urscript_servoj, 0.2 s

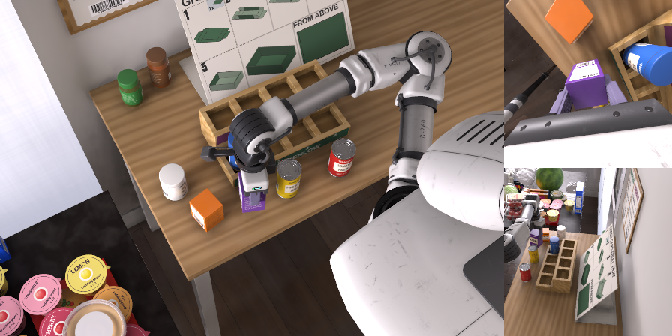R joints 51 102 -79 137 -74 89 23, 541 108 927, 0 0 -100, 90 -43 0, 54. Torso joints 586. Base. Camera 71 437 2067, 39 -27 -88, -57 -82 0
servoj([0.8879, 1.7789, -1.3720, 2.3910, -1.2882, 1.5507, 0.3950])
rq_move(130)
set_torso([0.586])
set_base([0.000, 0.000, 0.0000])

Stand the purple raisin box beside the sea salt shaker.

servoj([0.9034, 1.8258, -1.2821, 2.3598, -1.1919, 1.5854, 0.4487])
rq_move(140)
